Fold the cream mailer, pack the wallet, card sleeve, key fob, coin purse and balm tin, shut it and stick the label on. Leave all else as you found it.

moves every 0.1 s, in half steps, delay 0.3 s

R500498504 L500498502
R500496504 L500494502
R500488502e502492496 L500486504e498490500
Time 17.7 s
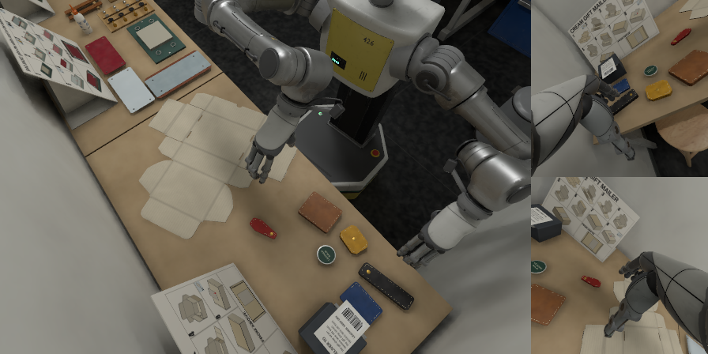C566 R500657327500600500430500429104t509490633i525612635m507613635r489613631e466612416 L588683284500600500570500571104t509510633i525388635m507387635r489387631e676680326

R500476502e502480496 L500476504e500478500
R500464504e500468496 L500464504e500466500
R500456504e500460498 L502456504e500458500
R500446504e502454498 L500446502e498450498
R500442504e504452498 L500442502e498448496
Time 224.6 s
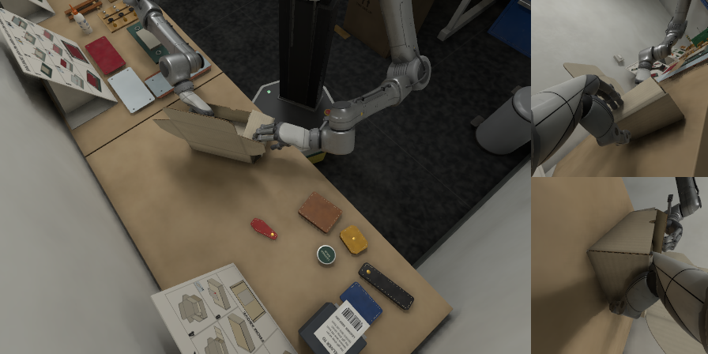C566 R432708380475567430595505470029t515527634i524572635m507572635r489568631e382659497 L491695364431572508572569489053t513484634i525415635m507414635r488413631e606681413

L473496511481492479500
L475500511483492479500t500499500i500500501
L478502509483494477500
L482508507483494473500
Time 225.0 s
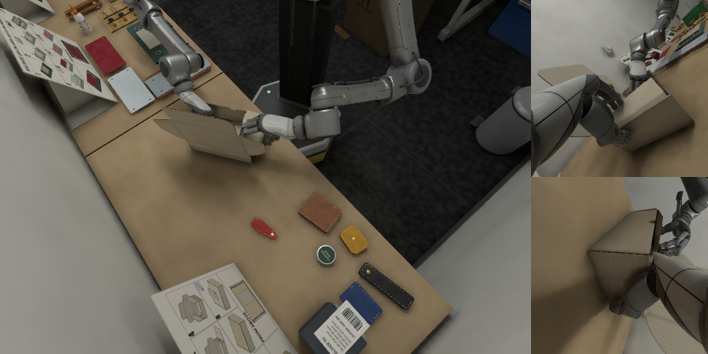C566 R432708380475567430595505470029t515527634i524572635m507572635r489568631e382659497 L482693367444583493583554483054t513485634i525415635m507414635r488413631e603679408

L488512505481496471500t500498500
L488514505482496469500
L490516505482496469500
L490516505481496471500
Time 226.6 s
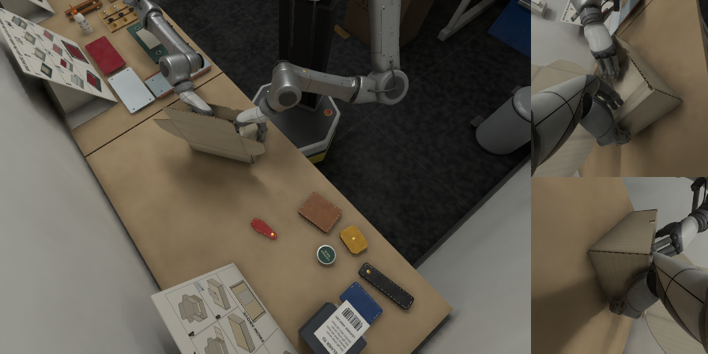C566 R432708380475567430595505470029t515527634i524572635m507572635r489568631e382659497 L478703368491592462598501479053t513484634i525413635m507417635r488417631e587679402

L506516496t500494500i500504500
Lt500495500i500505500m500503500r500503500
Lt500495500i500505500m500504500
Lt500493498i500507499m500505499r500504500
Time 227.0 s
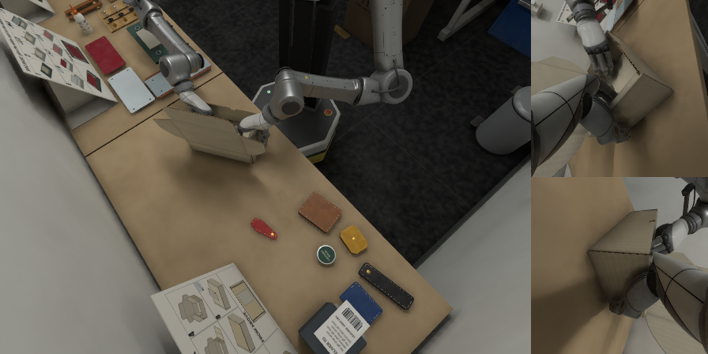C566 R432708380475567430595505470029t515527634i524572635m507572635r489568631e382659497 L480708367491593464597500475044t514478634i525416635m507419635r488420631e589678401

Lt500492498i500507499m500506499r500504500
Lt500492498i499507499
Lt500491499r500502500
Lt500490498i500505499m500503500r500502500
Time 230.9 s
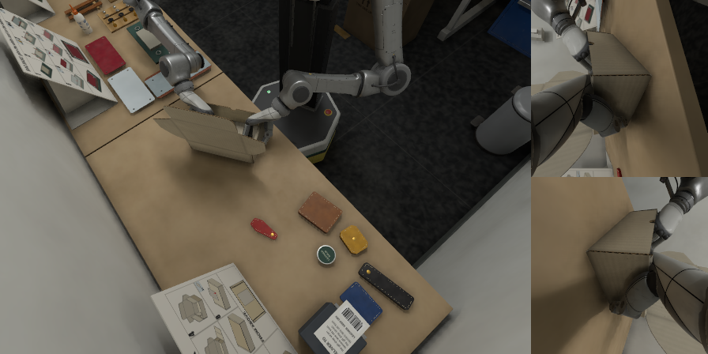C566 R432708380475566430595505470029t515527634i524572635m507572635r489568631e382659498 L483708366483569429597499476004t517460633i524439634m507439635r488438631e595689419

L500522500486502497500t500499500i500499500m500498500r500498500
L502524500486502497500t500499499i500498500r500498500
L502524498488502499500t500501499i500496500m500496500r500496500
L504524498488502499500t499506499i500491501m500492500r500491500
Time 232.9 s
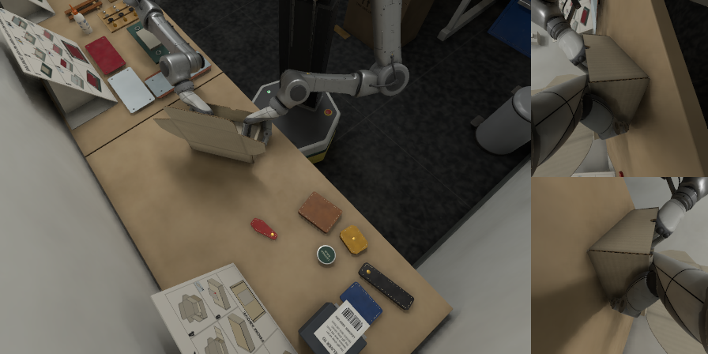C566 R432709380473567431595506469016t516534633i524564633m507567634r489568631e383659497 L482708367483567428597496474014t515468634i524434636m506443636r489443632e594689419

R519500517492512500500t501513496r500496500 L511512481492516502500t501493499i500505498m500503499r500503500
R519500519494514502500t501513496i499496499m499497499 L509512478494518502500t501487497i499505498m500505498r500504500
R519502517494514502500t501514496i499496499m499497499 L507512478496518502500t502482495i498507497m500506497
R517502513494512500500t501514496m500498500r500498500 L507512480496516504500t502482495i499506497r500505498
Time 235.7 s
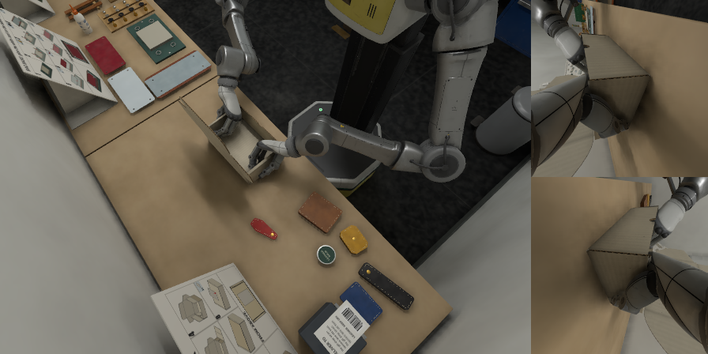C566 R451708384437565458560507420005t517538634i524559634m506560634r489560632e464673510 L485708344446566448565495425004t516466634i525445634m506445636r488446632e611679335

Rt500515495r500497499 Lt502481494
Rt500515495 Lt502481494r501503499
Rt500515495i500496499 Lt502481494
Rt500515495 Lt502481494
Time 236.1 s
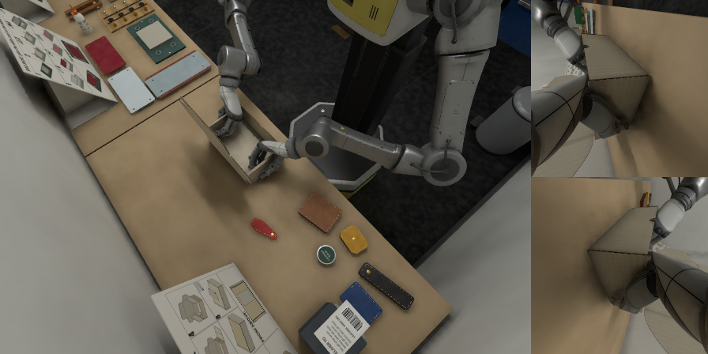C566 R451707384436565459559506420005t517538634i524560634m506560634r489560632e464673510 L485708344445566449565495424004t516466635i525445634m506446636r488446632e611679334

Rt500515495 Lt502481494
Rt499515494i499496498r500498499 Lt502481494
Rt499515494m500499500 Lt502481494
R500500500500500500500t499514495 L500500500500500500500t502483495i499505498m500505498
R500506500t500506499i500498500r500499500 L500506500t501492498i499502499m500502499r500501499
R502514500t500499500i501500500m500500499r500500501 L500514500t500501500i500501500m500500499r500500499
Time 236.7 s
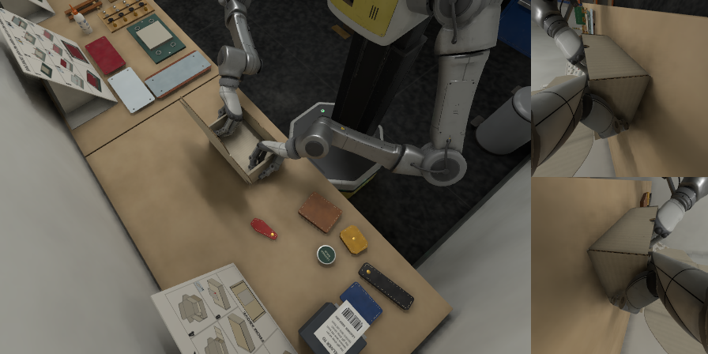C566 R451707384436565459559506420005t517538634i524560634m507560634r489559631e464673510 L485708344445566449565495424005t516466635i525445634m506446636r489446632e611679334

R504516502i500501500m500501500r500501500 L502516502i500499500m500499500r500499500
R502514502
R500500502t500501500i500501500m500502500r500502499 L502502500t500500499i500498500m500499500r500498500
R500480502t500499500i500502500m500503500r500503500 L502482500t500501500i501497501m500498500r500497500
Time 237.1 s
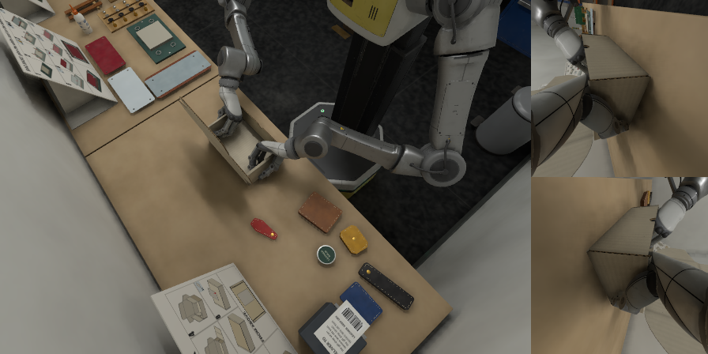C566 R451708384436566459559507419008t516536634i525560634m507560634r489560632e464674510 L485709344446567449565495424007t515468635i525445634m506445636r489446631e611679334

R500462502t499495499i500506500m500507500r500507500 L502464500t499504500i501491501m500494500r500494500
R502450502t498490500i500511501m500510501r500512500 L502450500t499507499i501485500m500491500r500489500
R504434502t498489500i500515501m500512501r500513500 L502434502t499508499i500482499m500487499r500484500
R502418500t498489500i500518500m500512501r500513500 L500416502t499508500i499487500m500483499r500484500
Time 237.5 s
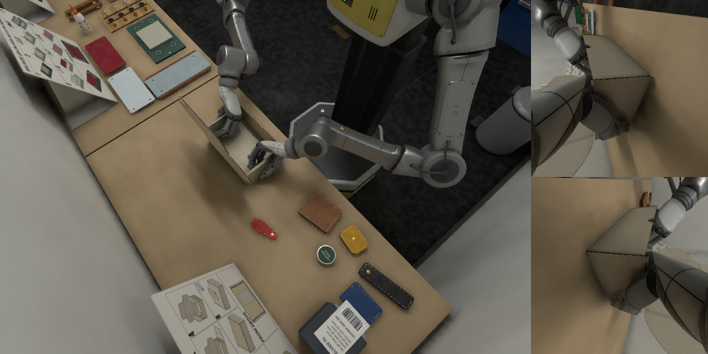C566 R451705384437566459559507419015t516534634i525565634m507565634r489564631e462672510 L485706344446567449565495424013t515470635i525440635m507441636r489442632e611678332

R498408508500500500500t498490500i500516499m500511500r500512500 L508406496500500500500t499508501i499490501m500486500r500487500
R493410522502500496500t499492500i500507500m500509500r500509500 L521408489502498498500t498509500i500492501m500487500r500489500
R491428528507504488500t499496500i500500501 L525428485510496491500i500493500m500492500r500491500
R489454525511506477500i500497501 L523454485519492483500
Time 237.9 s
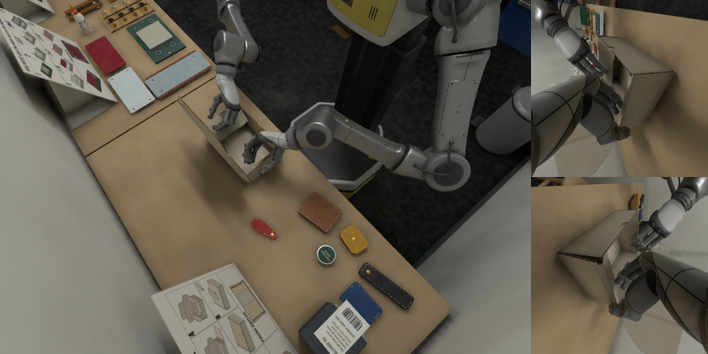C566 R451689384437565458559506420047t514520634i525586635m507580635r489581631e456665509 L485690344445566449565495424042t513480634i525422635m507423635r489423632e608672326

R487474521516508469500 L519474483525490477500t500501500i500498500
R485482521518508467500 L517482483527490477500t500499500e489460471
R487482523518508467500 L519482483529490477500t500497500e491462476
R489484525516508467500 L521484483529490477500
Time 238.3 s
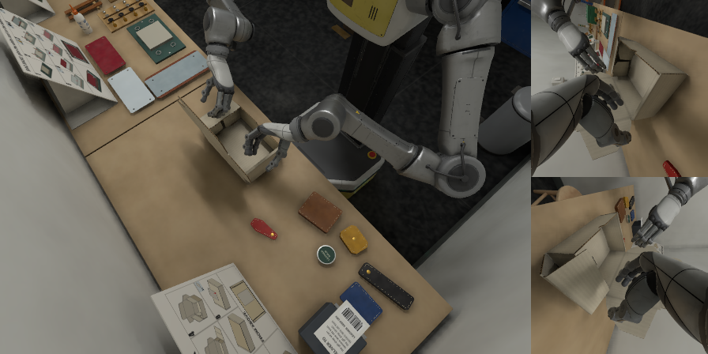C566 R449679390445576465557504418054t513516634i525586636m507586635r489586631e448652511 L490680341455577455568497427056t512487634i525415635m507415635r489414631e608662318

R489482525516508467500 L523484483527488475500
R487484523516508467500 L521484483527488475500
R487486519515506471500 L517486485523490479500
R491490516511506477500 L513490489519494485500
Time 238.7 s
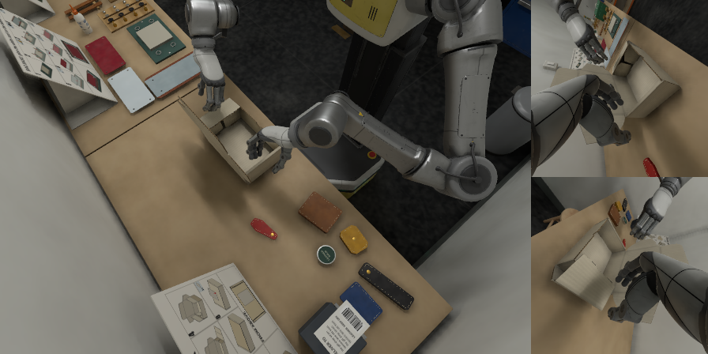C566 R446676395463590478553501415054t513516634i525586636m507586635r489586631e443640512 L495677337471590469573500432054t513484634i525414635m507415635r489414631e607654313

R495492512507504486500 L510494493510496491500
hold
hold
hold
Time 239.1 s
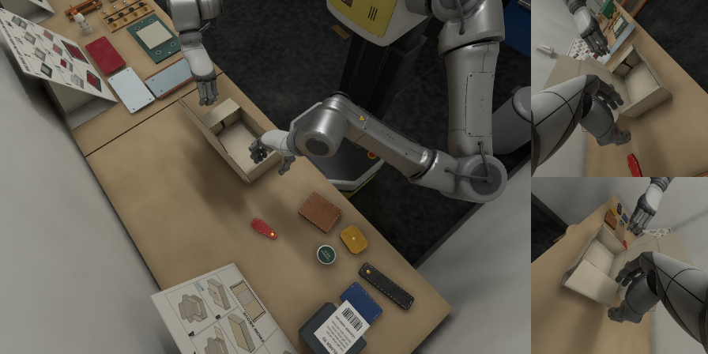C566 R445675398477596487550500413054t513516634i525586636m507586635r489586631e441634513 L498676335483597480576500435053t513484634i525414635m507415635r489414631e606648310

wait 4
L504498500
hold
hold
hold
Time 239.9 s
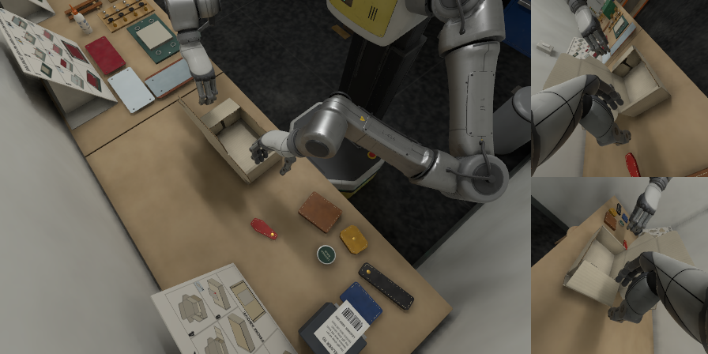C566 R445675399478597487549500413054t513516634i525586636m507586635r489586631e441634513 L498675335483597480576500436053t513484634i525414635m507415635r489414631e606648310

R492506506491498490500 L480520535500506500500t500498500i500502500m500502500r500503500
R481514511479494477500 L463542566500510500500t501495500i500505500m500505500r500505500
R473522515473494471500 L456566574500512500500i500505500r500505500
R471522515473496473500 L467574556500512500500t501496500i500505500m500505500r500505500
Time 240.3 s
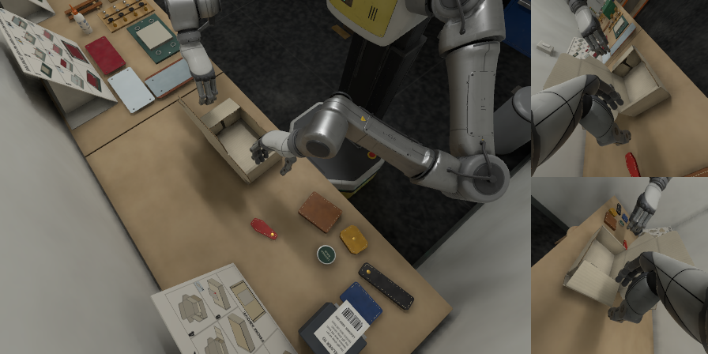C566 R445675398478597487550499413054t513516634i525586636m507586635r489586631e441634514 L498676335483597480576500435053t513484634i525414635m507415635r489414631e605649310

R477522513475496473500 L484558531t501496500i500505500m500505500r500505500
R481522511475496473500 L497532512500504502500i500505500m500505500r500505500
R484526509475494473500 L502516500t501496500i500505500m500505500r500505500
R486528509475494473500 L502512500i500505500m500505500r500506500
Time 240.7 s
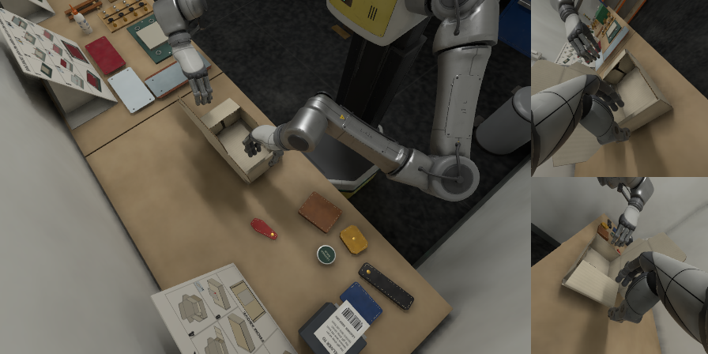C566 R440679400498595469550475417054t513516634i525586636m507586635r489586631e445638521 L490689348483597482571500429042t514479634i525421635m507421635r489421632e597658316

R490530505473496471500 L502506500t501496500i500505500m500505500r500506500
R494530504475496471500 Lt501496500i500505500m500505500r499506500
R498530502475494473500 Lt501496500i500505500m500505500r499506500
R502530498477494475500 L502498500t501496500i500505500m500505500r500506500
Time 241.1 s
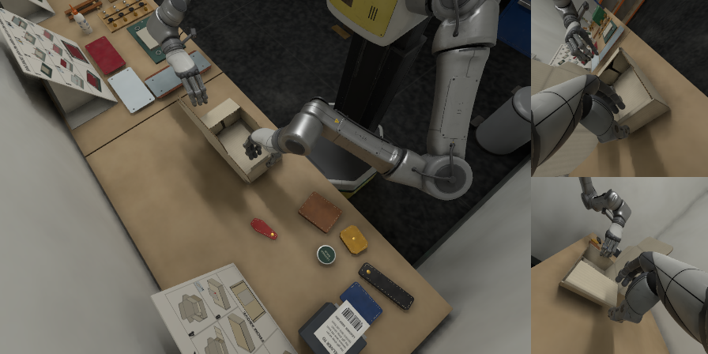C566 R437683401515588456547454425054t513516634i525586636m507586635r489586631e449646521 L490693348482597482570500429032t514475634i525427635m507427635r489427632e597660317

R513536487485498483500 Lt501496500i500505500m500505500r500506500
R521534479 Lt501496500i500505500m500505500r500506500
R519522483500500500500 Lt501496500i500505500m500505500r500506500
Lt501496500i500505500m500505500r500506500
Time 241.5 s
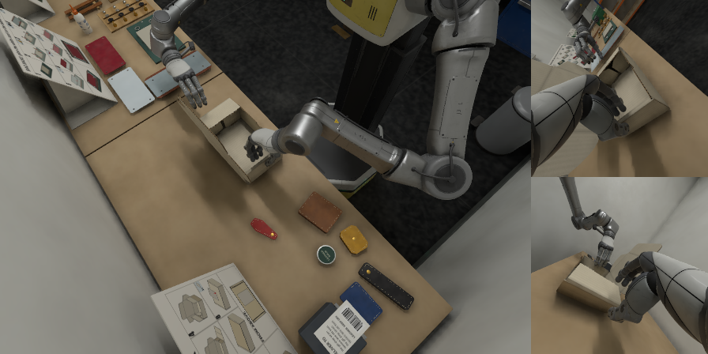C566 R437690401535573441537431437054t513516634i525586636m507586635r489586631e456662515 L490693349481597482570500429019t515469634i525434635m507434635r489436632e597660317

Lt501496500i500505500m500505500
Lt501496500i500506500m500505500
Lt500495499i499503499m500501499r500502500
Lt502483494i498508496m500504497
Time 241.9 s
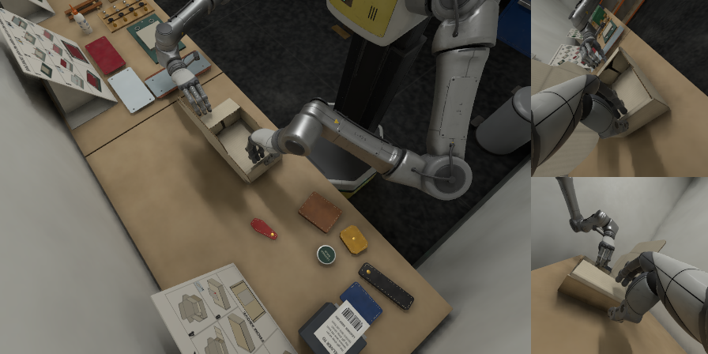C566 R440694398536572440536430438054t513516634i525586636m507586635r489586631e457664514 L490693348481597482570500429008t516465634i525440636m507441635r488443632e597660317

R508500492 Lt503472488i497514492m499507495
R521502477 Lt503470487i497517492m499508496
R532500464500498504500e495502478 Lt503471488i496518492m499509497r500501500
R534492460499494510500 Lt502478490i497514493m500507497r500502500
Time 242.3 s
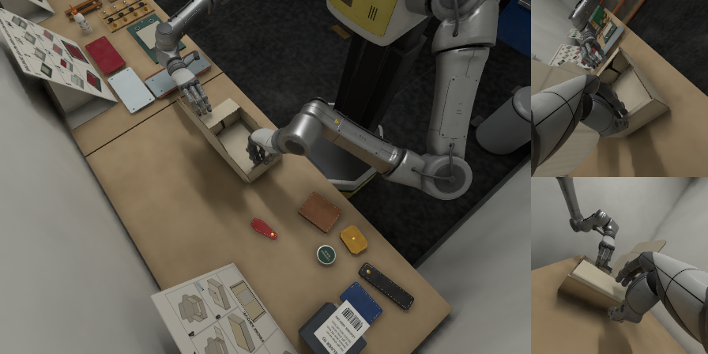C566 R440694398535572440536430438054t513516634i525586636m507586635r489586631e457664514 L490693349481597482570500429004t516463634i525442636m507442635r488446632e597660317

R532486460505496520500 Lt502477489i499514494
R534484462511504527500 Lt502477489
R534486468513510529500 Lt502477489
R529492475511510527500t500501500 Lt502476489
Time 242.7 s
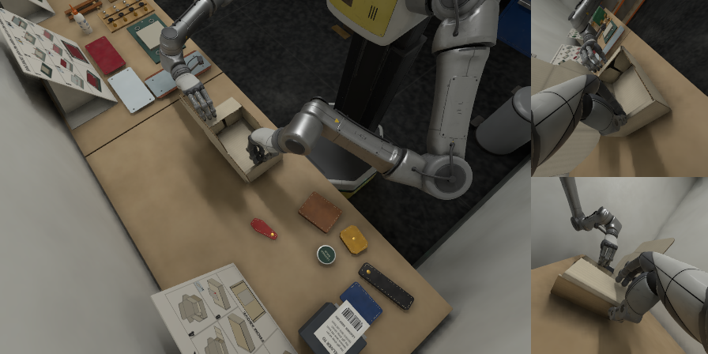C566 R445694391534573441541432439054t513515634i525586636m507586635r489586631e456663510 L490692349481597482570500429000t518456632i523447633m506445634r488447632e597659317

R523498481513508525500 Lt502476488
R519500481513508523500t500502500 Lt502477488
R517502485515506525500e475464489 Lt502477488
R515506489517504527500 Lt502477489
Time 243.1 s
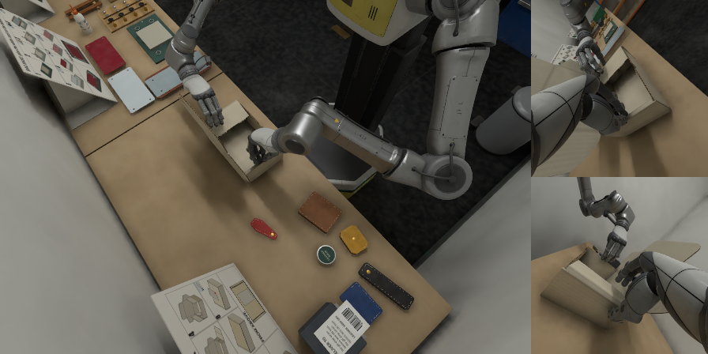C566 R451693385516583447549447431055t513515634i525586636m507586635r489586631e451657511 L490692349481597482570500429000t518456632i524446634m507445634r488448632e597659317

R512510491519504529500t500502500 Lt502477489
R512512493521504529500t500503500 Lt502477489
R510514493521504529500 Lt502477489
R508514494519504529500 Lt502476489
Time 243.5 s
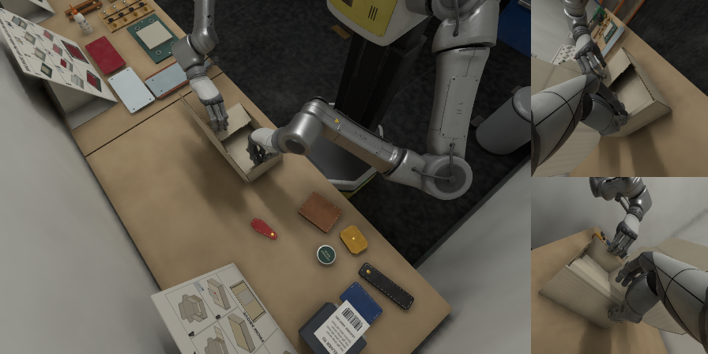C566 R453694383501589455554462425055t513515634i525586636m507586635r489586631e447651509 L490692349481597482570500429000t518456632i524446634m507445634r488448632e597659317

R508518494517502529500 Lt502476489
R508520496517502527500 Lt502476489
R506516496515500521500 Lt502476489
R504508498507500512500 Lt502476489
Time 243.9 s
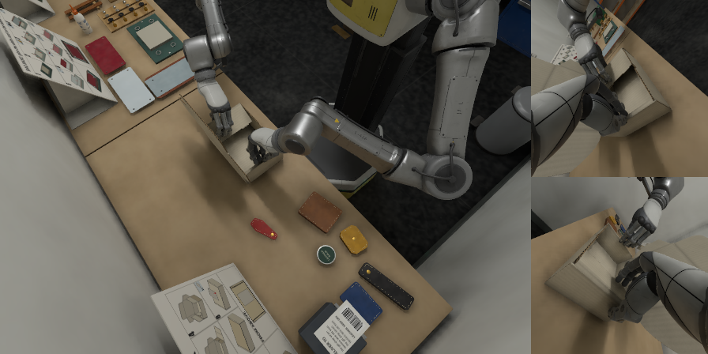C566 R454698382478593469557486419054t513516634i525586636m507586635r489586631e447654503 L490692349481597482570500429000t518456632i524446634m507445634r488448632e597659317

Lt502476489
Rt501503500 Lt502476489
Lt502476488
R500506502502500498500t500501500i500496500m500497500r500496500 Lt502476488
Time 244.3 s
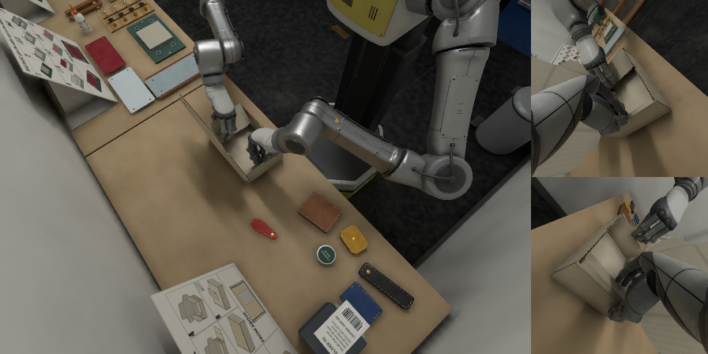C566 R454700381467591476558500418054t513515634i525586636m507586635r489586631e448655499 L490692348481597482570500429000t518456632i524446634m507445634r488448632e597659317

R498514506i500495500m500493500r500495500 Lt502476488
R496522508502498498500i500500499m500495500r500495500 Lt502476489
R496524510502496498500i500502500m500495500r500495500 Lt502476489
R495522512502496496500i500499500m500501500r500495500 Lt502476489
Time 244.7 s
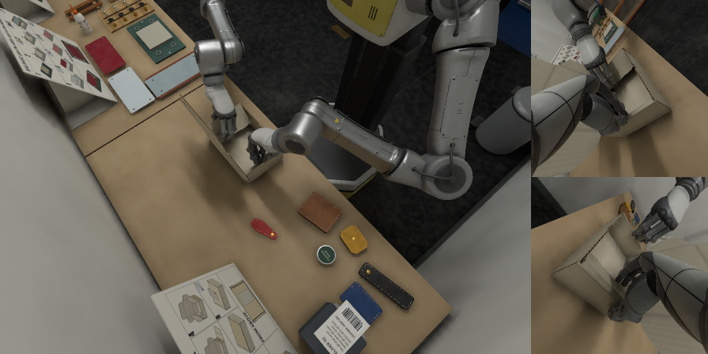C566 R454701382467591476558500418053t513515634i525585636m507585635r489585631e448655499 L490692348481597482570500429000t518456632i524446634m507445634r488448632e597659317

R495522512t500508499i500493500m500499500 Lt502476488
R496518510t500508499 Lt502477488
Rt500507499i500494499m500497499r500498500 Lt502477488
R500502502t500506499i500494499m500496499r500496500 Lt502476489
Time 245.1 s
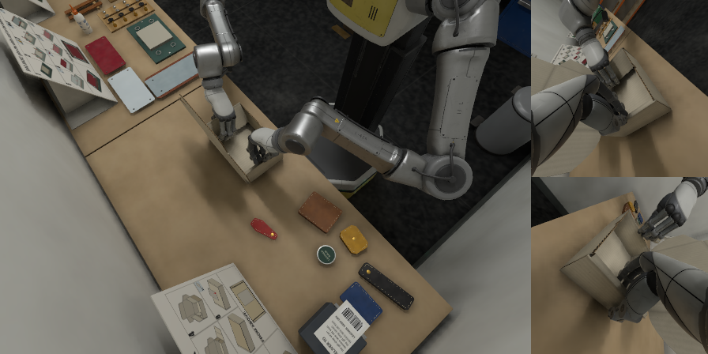C566 R453706384470593477560500420049t513516634i525583635m507580635r489577631e448655501 L490692348481597482570500429000t518456632i524446634m507445634r488448632e597659317

Rt500507499i500494499m500496499 Lt502476489
Rt500507499i500494499m500497500r500497500 Lt502476489
Rt500507499i499494499m500496500r500497500 Lt502476489
Rt500508499i499494499 Lt502476489
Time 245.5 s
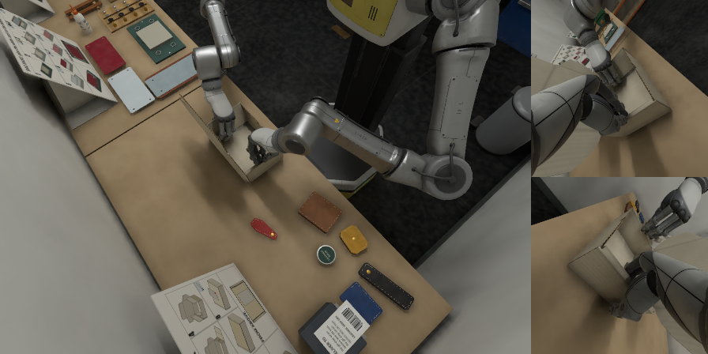C566 R452708384470593477560500420034t515526633i525576635m507576634r489574631e448656501 L490692349481597482570500429000t518456632i524446634m507445634r488448632e597659317

Rt500510498i500494499m500496500r500498500 Lt502476489
Rt500510498m500497500r500498500 Lt502476488
Rt499506499i500498500r500497500 Lt502476488
Rt500508498m500498500 Lt502476488
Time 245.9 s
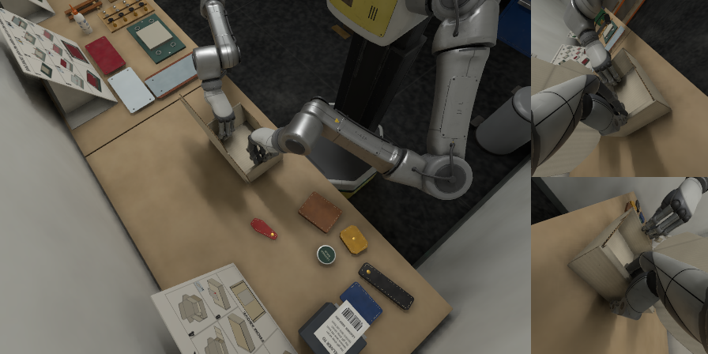C566 R452708384470593477560500420025t515529633i524570634m506572634r489570631e448656501 L490692349481597482570500429000t518456632i524446634m507445634r488448632e597659317

R502498502t500515496i499495499m500497499 Lt502476489
R500498504500498500500t500516496i499494499 Lt502476489
R500500504t500517495i499492498m500496499r500498500 Lt502476489
R500500502t500516495i500493499m500496500r500497500 Lt502476488
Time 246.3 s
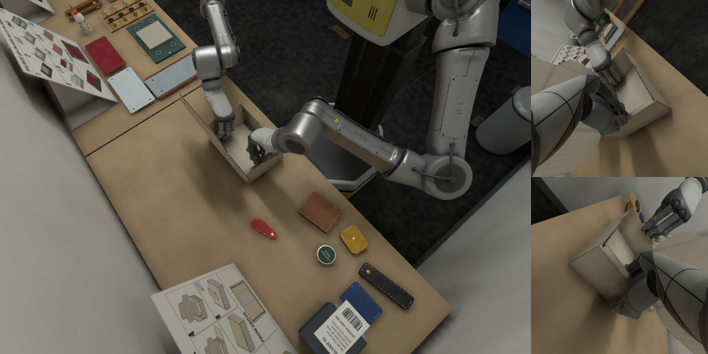C566 R452708385470593477559500420022t515530633i524568634m506568634r489567631e448656502 L490692349481597482570500429000t518456632i524446634m507445634r488448632e597659317

R502500502t500516495i500494499m500496500r500497500 Lt502476488
R502498502t499517495i500494499m500496500r500497500 Lt502476488
R502498502t499517494i499493498m500496499r500497500 Lt502476488
Rt499518493i499491497m500495498r500496500 Lt502476489
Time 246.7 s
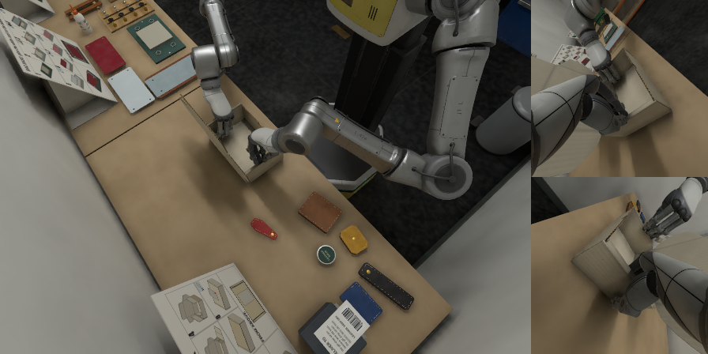C566 R451708386470593477560500420009t517538632i524562633m506564633r489565631e448655502 L490692349481597482570500429000t518456632i524446634m507445634r488448632e597659317

R504500498t499519493i499490497m499494498 Lt502476489
Rt499520492i499489496m499493498r500495498 Lt502476489
Rt499523491i498489496r500495498 Lt502476488
Rt499525490i498488496m500493498 Lt502476488
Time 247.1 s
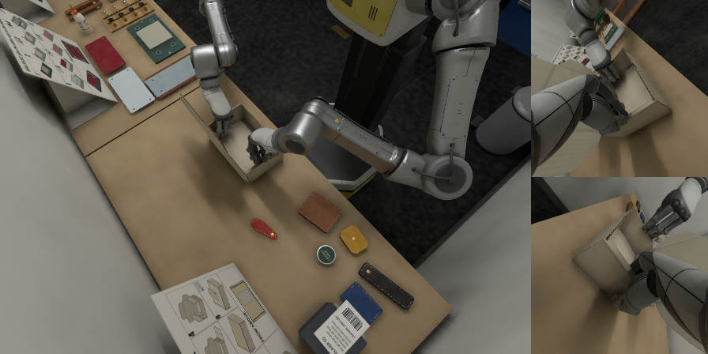C566 R451708386470593477560500420004t517540632i525560634m506561634r489561632e448654503 L490692348481597482570500429000t518456632i524446634m507445634r488448632e597659317

Rt499526489i498488495m500492497 Lt502476488
Rt499526489 Lt502476488
Rt499526489i498488495 Lt502476489
Rt499526488 Lt502476489
Rt499526488 Lt502476488
Rt498526488 Lt502476488
Rt498526489m500492496 Lt502476488
R504502502492500510500t498526489 Lt502476489
R506502502485500521500t498526489 Lt502476489
R506502504481502527500t497526489 Lt502476489
R506502504479502529500t497526489 Lt502476488
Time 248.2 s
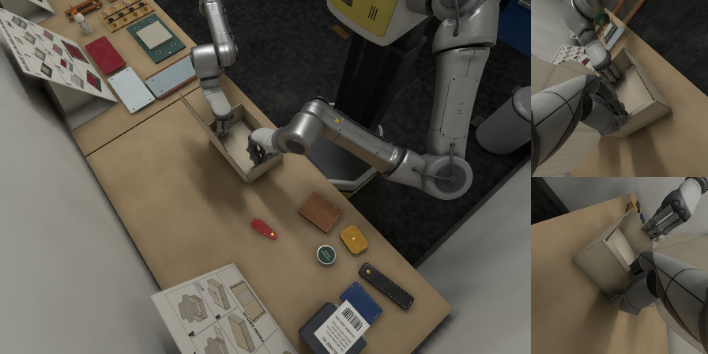C566 R451708386468592475560500420004t517540632i525559634m507560634r489561632e449655504 L490692348481597482570500429000t518456632i524446634m507445634r488448632e597659317

R506502504479500529500t497526488 Lt502476488
R504502502479500529500t497526488 Lt502476488
R504504502479500529500t497526488m499491495r500495498 Lt502476488
R506504502479500529500t496526488 Lt502476489
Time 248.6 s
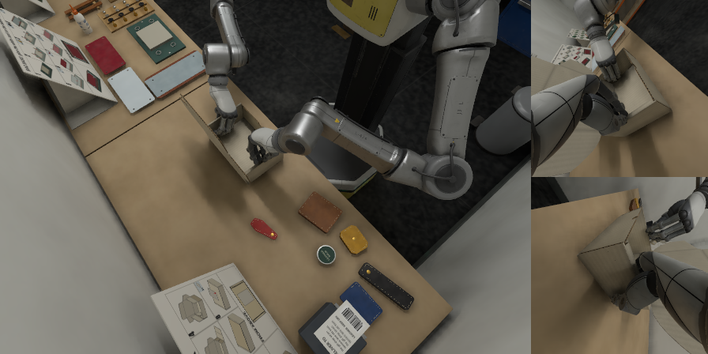C566 R451708386452580464560500420004t517540633i525559634m507560635r489561632e457665510 L490692348481597482570500429000t518456632i524446634m507445634r488448632e597659317

R504506502489500521500t496526488i498489495 Lt502477489
R502512502497500516500t496527488i498490496 Lt502476489
R500518500499498512500t496527488 Lt502476489
R500520500499498512500t496527488r500497499 Lt502476489
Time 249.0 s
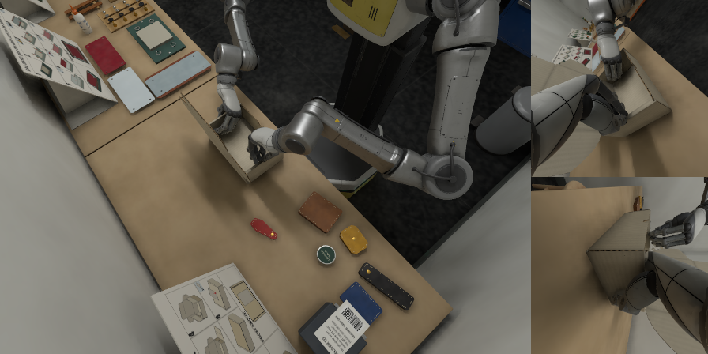C566 R451707386441568456560501420004t517539633i525559634m507559634r489560631e465673514 L490692349481596482570500429000t518456632i524446634m507445634r488448632e597659317

Rt503527488i497486494m499493497r500496498 Lt502476488
R500516502t503527488 Lt502476488
Rt503527488 Lt502476488
Rt503527488r500497499 Lt502476488
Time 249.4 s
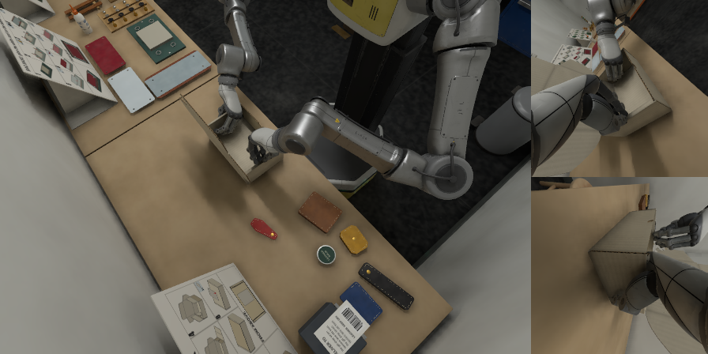C566 R451708386439568459559506420004t517539633i524559634m506559634r489559631e464673512 L490692348481597482570500429000t518456632i524446634m507445634r488448632e597659317

Rt503527488 Lt502477489
Rt503527488 Lt502477489
Rt502521492i499490496m500495498r500498499 Lt502476489
R500518504t501507498i500497499m500498499r500499500 Lt502476489
R498520504t500499500i500501500m500501500r500501500 Lt502477488
R498522504 Lt502476488
Ri500501500m500501500r500502500 Lt502477489
R496520504t500501499i500501500m500502500 Lt502477489
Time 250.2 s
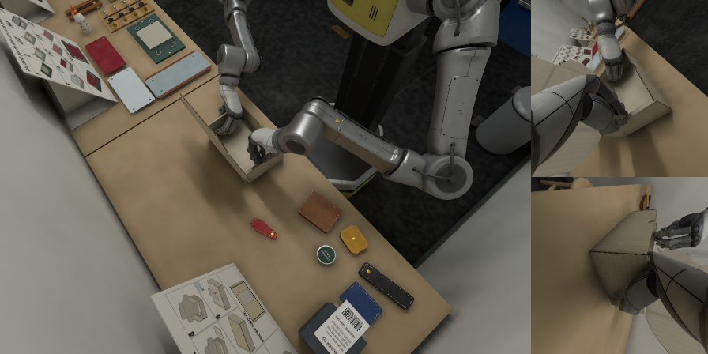C566 R452708386439568459559506420006t516537633i524559634m506559634r489559631e464673512 L490692348481597482570500429000t518456632i524446634m507445634r488448632e597659317

Rt500499499i500503500m500503500r500503500 Lt502477489
Rt499495500i500508501m500509501r500509500 Lt502477489
Rt498491501i500511501m500511501r500509500 Lt502477489
Rt499493501i501511501m500509501r500510500 Lt502477489
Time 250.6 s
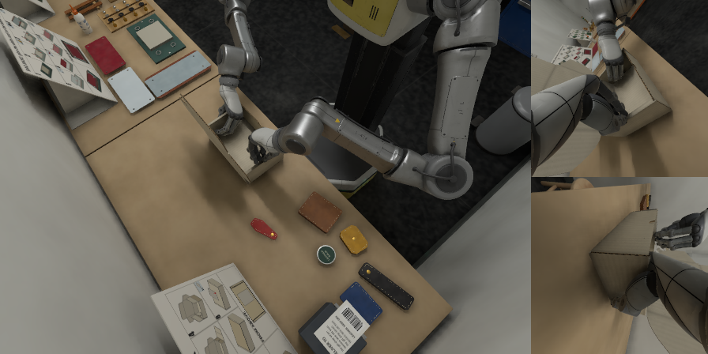C566 R452709386439568460560506420009t516535633i524560634m506561634r489561631e464673512 L490692348481597482570501429000t518456632i524446634m507445634r488448632e597659317

Rt499497501i501510501m501505500 Lt502477489
R496520504i501509501 Lt502477489
R496518504i501509501 Lt502477489
R496506504 Lt502477489
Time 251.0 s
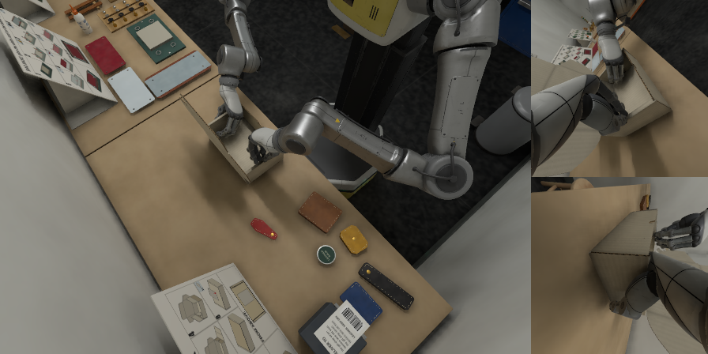C566 R452709386439568459560506420028t515527634i524569634m506573635r489572631e464673512 L490692348481597482570501429000t518456632i524446634m507445634r488448632e597659317

R496494504 Lt502476489
R496482502i501505501 Lt502476489
R498472502i500498501 Lt502477489
R500478502i500495500 Lt502476489
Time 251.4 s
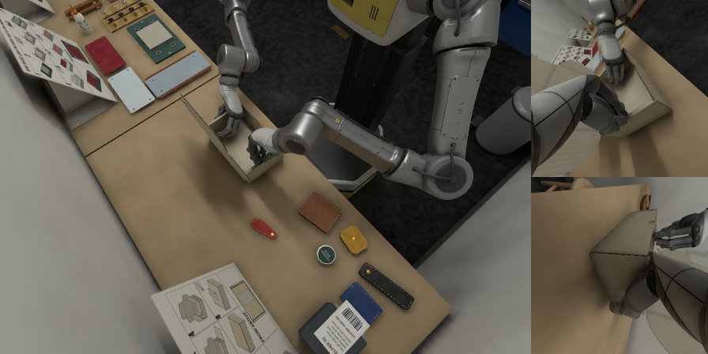C566 R452708386438567459560506420033t515527634i525578635m507574635r489574631e464673512 L490692348481597482570501429000t518456632i524446634m507445634r488448632e597659317

Lt502476489
Lt502476489
Lt502477488
Lt502477488
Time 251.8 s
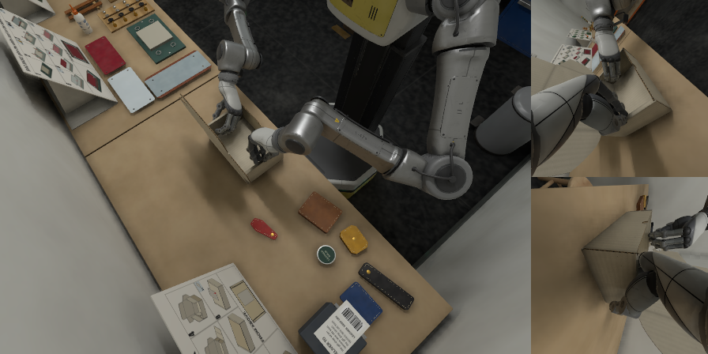C566 R451704386437564457560505420031t515527634i525575636m507574635r489574631e464672513 L490692349481597482570500429000t518456632i524446634m507445634r488448632e597659317

Lt502476489
Lt502476489
Lt502476489
Lt502476489
Lt502476489
Lt502476489
Lt502476489
Lt502477488
Lt502477488
R500490502 L502504500t502477489
R500474502 L502496500t502476489
R500460502 L502490500t502476489
R502454500 L502486500t502477489
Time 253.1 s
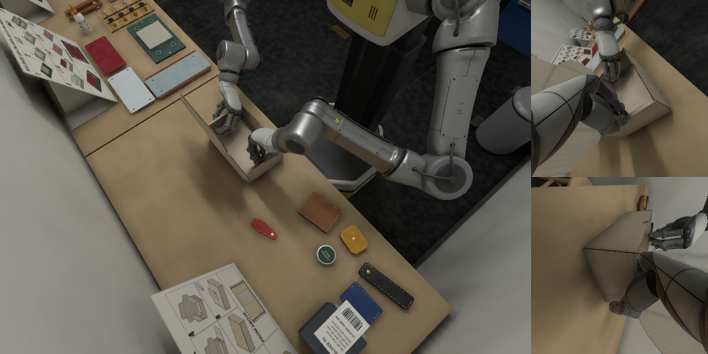C566 R451704386437564457560505420031t515527634i525574636m507574635r489574631e464672513 L490692349481597482570500429000t518456632i524446634m507445634r488448632e597659317

R506442506 L518472495t502477489
R509424520 L549456484t502477489
R508420538500502498500 L572454470500498500500t502477489i497514493
R505436556502504492500 L582474458500496500500t502477489i497516493m499507497r500497500
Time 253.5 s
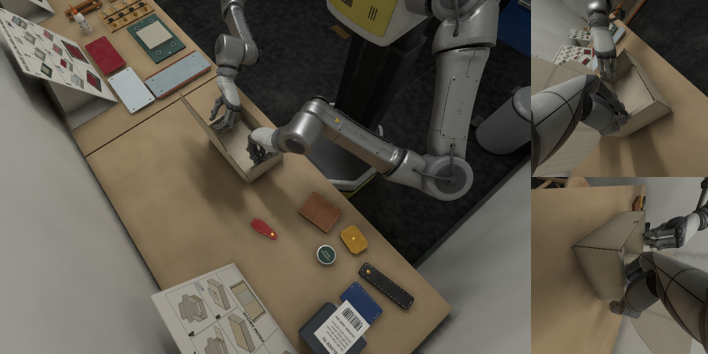C566 R451696386437564457560505420031t515527634i525574636m507574635r489574631e460668513 L490690348481597482570500429000t518455632i524446634m507446634r488448632e598658315

R503460562505508484500 L570494455502488500500t502477489i497517492e580484496
R499478558507514478500 L548502464506476498500t502477489i500518492
R495490552509518472500 L529504473508466498500t502477489i497518492m500505498
R494494548512520469500 L523502477506462500500t502478489i494517492m500505498
